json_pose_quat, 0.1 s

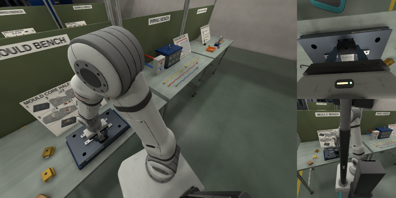R 357 248 108, 6 8 -99, -31 95 6, 58. Base. Head -29 47. Camera -6 112 714, 60 -33 -73, -48 -88 0
{"arm": {"position": [0.357, 0.248, 0.108], "rotation": [0.037, -0.155, 0.987, 0.034], "gripper": 0.058}, "base": [0.000, 0.000, 0.000], "head": [-0.501, 0.818]}

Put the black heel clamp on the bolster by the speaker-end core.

{"arm": {"position": [0.356, 0.248, 0.107], "gripper": 0.048}, "head": [-0.500, 0.820]}
